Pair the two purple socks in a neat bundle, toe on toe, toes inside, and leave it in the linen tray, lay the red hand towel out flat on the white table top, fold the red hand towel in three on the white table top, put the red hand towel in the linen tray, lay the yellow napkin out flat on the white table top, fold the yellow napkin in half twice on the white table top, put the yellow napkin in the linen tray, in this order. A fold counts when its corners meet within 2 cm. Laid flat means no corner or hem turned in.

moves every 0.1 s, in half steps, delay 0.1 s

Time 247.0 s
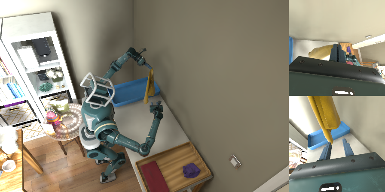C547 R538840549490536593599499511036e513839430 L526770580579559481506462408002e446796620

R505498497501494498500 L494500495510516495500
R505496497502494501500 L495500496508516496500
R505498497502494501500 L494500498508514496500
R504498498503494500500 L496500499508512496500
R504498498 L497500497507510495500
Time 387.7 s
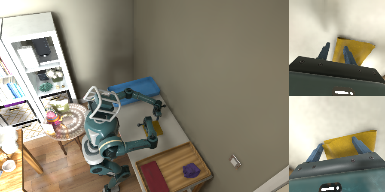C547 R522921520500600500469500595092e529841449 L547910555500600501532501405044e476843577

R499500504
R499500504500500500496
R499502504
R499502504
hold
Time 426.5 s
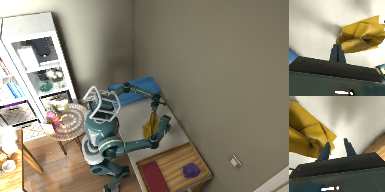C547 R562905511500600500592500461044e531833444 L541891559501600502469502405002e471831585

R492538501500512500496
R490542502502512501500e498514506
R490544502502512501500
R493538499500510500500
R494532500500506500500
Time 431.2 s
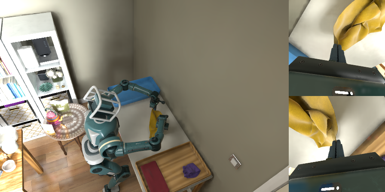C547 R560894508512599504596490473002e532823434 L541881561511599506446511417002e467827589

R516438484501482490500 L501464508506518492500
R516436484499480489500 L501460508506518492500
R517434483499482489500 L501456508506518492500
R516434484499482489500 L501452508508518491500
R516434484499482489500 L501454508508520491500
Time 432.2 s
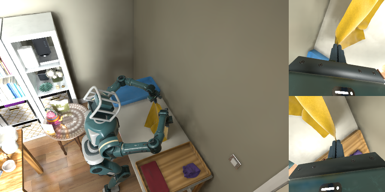C547 R567860500529595511595470505002e530807421 L542859565529595512426531441002e460818593

R511454496498484490500 L505460507508514494500
R510454498498486490500 L506458505508514494500
R508450499498486487500 L506456505508514494500
R508450499498484487500 L507458504508514494500
R508452499496484489500 L506458505509512492500
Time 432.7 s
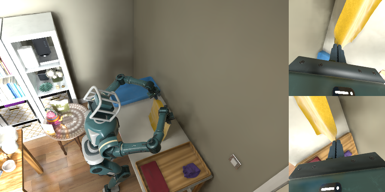C547 R570847500536592514590461518002e528802419 L543848567537592515421539453002e459813593

R510456501498486490500 L506460502510512495500
R509460502498488490500 L505462504510512495500
R507466501496490492500 L505468504507510495500
R506472500498492493500 L505474504505506497500
R504480501500494494500 L503482503504504498500
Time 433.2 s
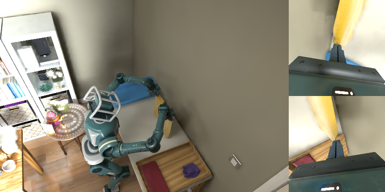C547 R572836500543589517584454530002e526798419 L545837568543589517419546465002e458809592

R504486498498496496500 L502488501503504497500
hold
hold
hold
hold
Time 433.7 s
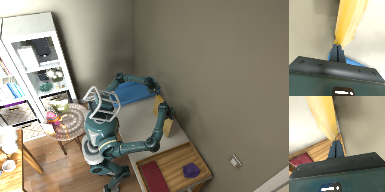C547 R572833500545588517581452533002e526797419 L545834568545587518419549468002e458808592

hold
hold
R500500500
hold
hold
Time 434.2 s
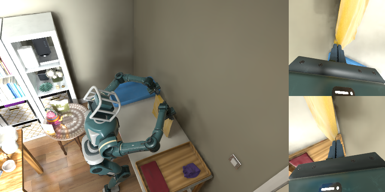C547 R572833500545588517581452533002e526797419 L545835568545587518419548467002e458808592

hold
hold
hold
hold
hold
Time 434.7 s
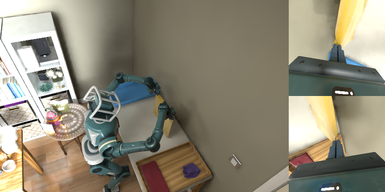C547 R572833500545588517582452533002e526797419 L545835568545587518419548467002e458808592

hold
hold
hold
hold
hold
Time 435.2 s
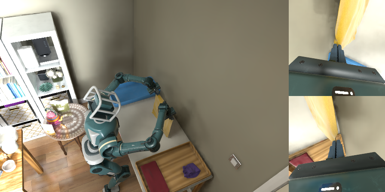C547 R572833500545588517582452533002e526797419 L545835568545587518419548467002e458808592

hold
hold
hold
hold
hold
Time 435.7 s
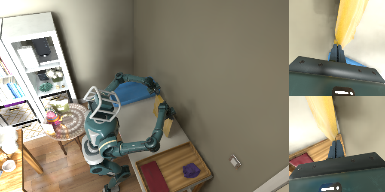C547 R572833500545588517582452533002e526797419 L545835568545587518419548467002e458808592

R509500502 L507500504
R518502507501498498500 L518502507501500498500
R531504513 L529506512
R540506515501500496500 L540506515503500497500
R544508516 L544508516503500497500
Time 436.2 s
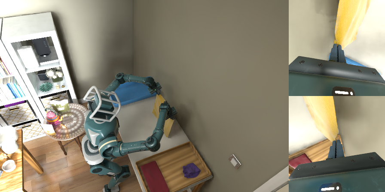C547 R576833502545588518581452533002e526798421 L548835570546587518419549468002e460809591

R544510516501500496500 L541508516503500497500
R537510513 L532508514
R523512509 L522510511
R510512503 L509514505501500498500
R498516499 L499516502
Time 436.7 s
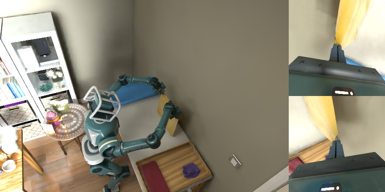C547 R586836505547586518580450533002e527801427 L558837574547586519420551468002e465810587

R493520496 L493518499
R491520495 L490520497
R485518493e499498483 L484520494500502500500e486502514
R479516490500498500500 L480516493
R471512488500496503500 L471512491499502502500
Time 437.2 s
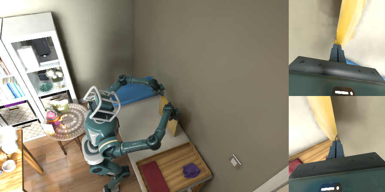C547 R584841505547586518580450533002e528802425 L556842573548586519420551469002e463812590

R468514486 L466514487497502503500
R463516485499496504500 L462516486497504503500
R462518483499496504500 L460518485499506504500
R460520482498494506500 L460522485498506506500
R457526482496494505500 L460526485498506506500
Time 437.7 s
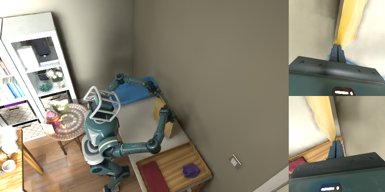C547 R575845501544587520580452535002e528802417 L547846570547587516418549471002e457813594

R456532481496494505500 L456532484499506504500
R453538478496492505500 L452538483499508504500
R450542479498490506500 L449542483499508507500
R450546479498490506500 L447546482499510507500
R450550479496490505500e498510475 L447548482499510507500
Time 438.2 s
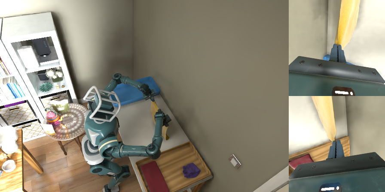C547 R563854496539590521579456542002e527805409 L535855565543589512414545475002e450817599

R449550480495490506500 L447550482499510507500
R450550479495488506500 L449550480499512507500
R450550479495488506500 L449550480499512507500
R450550479496488505500 L449552480501512508500
R447550479495488506500 L447554482501512508500
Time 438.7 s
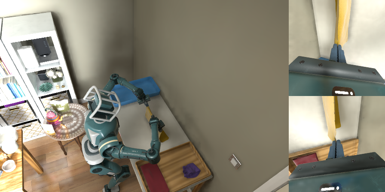C547 R549867491533592521577461551002e527809403 L521868560539592507410540484002e443823604

R448552477495486506500 L447554482501514508500
R447554479495484506500 L446556480499514510500e477514509
R446556478495484506500e499516489 L446554480499514510500
R446556478494484508500 L446554480498516509500
R449552480494484508500 L446554480499516507500
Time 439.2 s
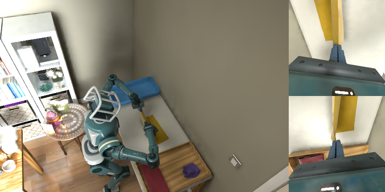C547 R535881485525594521571467562002e527815399 L507883554533594502406533495002e437827606

R451554480493484505500 L449554480501516508500
R453552481493484505500 L453552481501516508500
R455550483495484506500 L456550484501516508500
R457550482495484506500 L458550485501516508500
R460548482495486503500 L458548485502516507500
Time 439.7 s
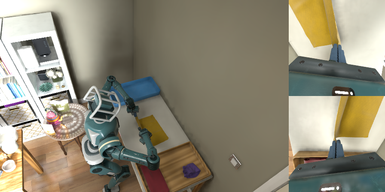C547 R522895480517597519563474574002e528821398 L494897549526597498404526509002e433833607

R460546485495486503500 L458548485502514507500
R460546485493484505500e507516511 L459546486500514506500
R463546485493484505500 L463544487499516507500
R468542486495484503500 L466542487502516507500
R472540487495486503500 L471538488502514507500
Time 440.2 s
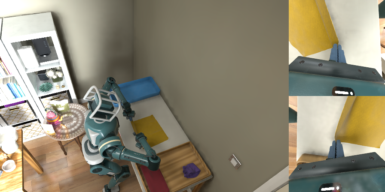C547 R511908476511598516553480583002e529826400 L483909545520598495405520523002e431838607

R476534488496488502500 L477532491502512504500
R481530492496490502500 L481528494502510504500
R484526491496490502500 L483526496502510504500
R488522492496490502500 L485522496502510504500
R490520494496490502500 L487520497502508504500
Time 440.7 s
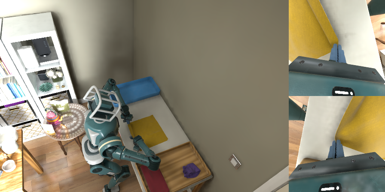C547 R505917474507599514544484589002e530832402 L477918543515599494407516534002e431842606

R491516495496492502500 L491516498503506503500
R495510496497496500500 L496510499503506503500
L497506500
hold
R500500500
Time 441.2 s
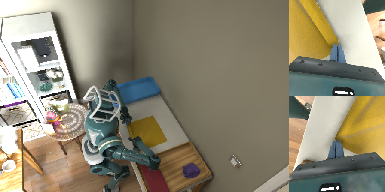C547 R503920473505599512539487591002e530834404 L475922542512599495409513539002e433843606

hold
hold
hold
hold
L497498500497498500500
R501500498 L493498499495498503500
